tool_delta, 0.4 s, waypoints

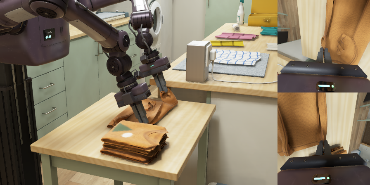R 11 454 1090, 38 91 -15, 85 -40 -34, 4. L 93 412 1306, 35 92 -14, -86 38 34, 4. Base. Camera 494, 0 31 95, 100 1 0

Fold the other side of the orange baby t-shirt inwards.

R500490500485500500501 L500530500515499500502 B499501500
